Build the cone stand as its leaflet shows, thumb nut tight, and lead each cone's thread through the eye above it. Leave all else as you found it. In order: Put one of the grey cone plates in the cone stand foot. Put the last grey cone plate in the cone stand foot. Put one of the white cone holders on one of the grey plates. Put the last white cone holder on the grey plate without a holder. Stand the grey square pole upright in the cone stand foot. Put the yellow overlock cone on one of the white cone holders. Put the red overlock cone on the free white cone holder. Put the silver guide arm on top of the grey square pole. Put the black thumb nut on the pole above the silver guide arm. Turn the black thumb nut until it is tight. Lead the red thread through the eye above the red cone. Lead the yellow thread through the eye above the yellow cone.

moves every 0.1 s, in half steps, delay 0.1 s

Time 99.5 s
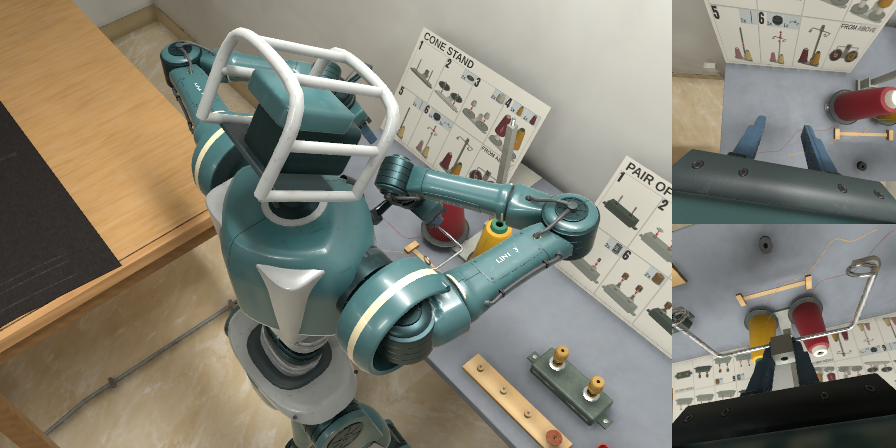C551 R532756461538588528441500581026e575704408 L499763530537591519545500411050e405708531

R542404528500498500500e507448473 L510522450500510507500
R546408531 L515534424500516512500
R549410531e499446475 L518542405498520515500
R550412533e493436476 L520546400496522516500
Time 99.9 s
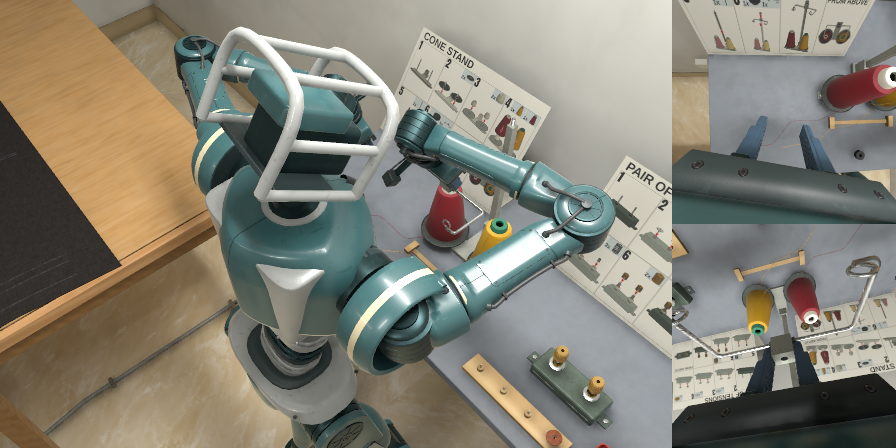C551 R541736467537589527440500580026e576693403 L502768518533593516538502407046e412707534

R551412535e492446482 L519544398496522516500
R554420536502498499500 L517542399498522515500
R555432537 L519544398498522515500
R559456541 L519544398496522516500e623518496
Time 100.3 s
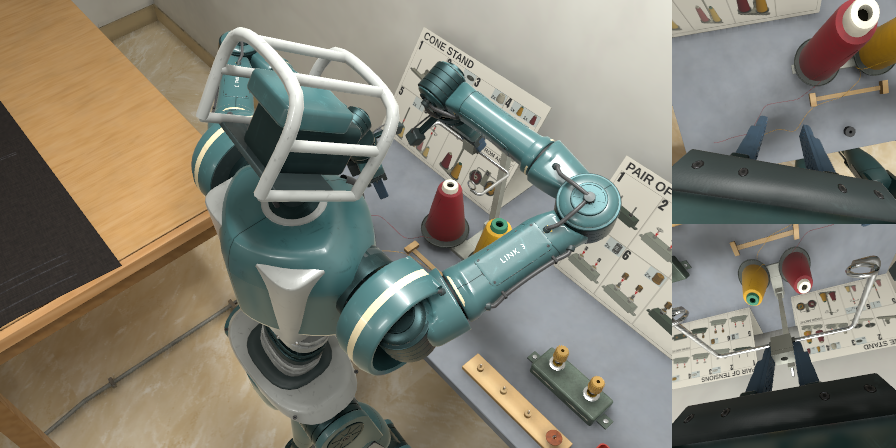C551 R550720474537589528440500580026e575682399 L505776500525596510524504403046e433709539

R559480544 L520544400496522516500
R552496541 L518544401498522515500
R542502531 L517544399498522515500
R524502516 L517542399496522516500
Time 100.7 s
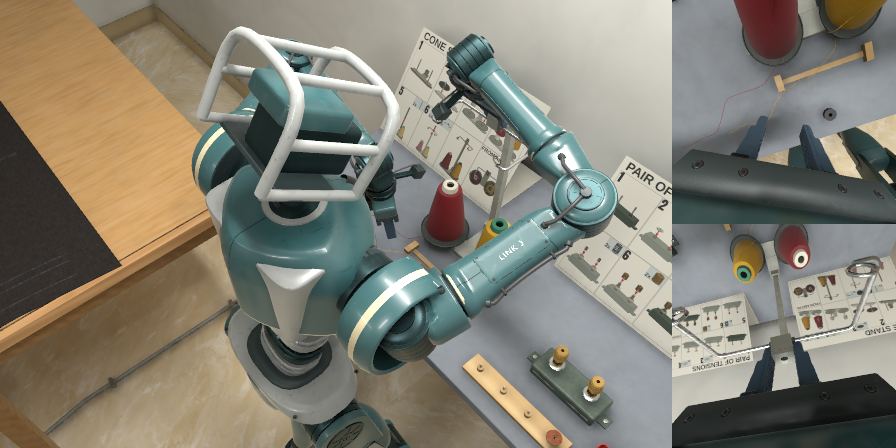C551 R563714483537588528440500580026e574681401 L510787476513599504506504400046e460714536

R508500505 L520542400495522515500e604534443
L518546405497520514500
L514552417498518513500
L510554450498512508500
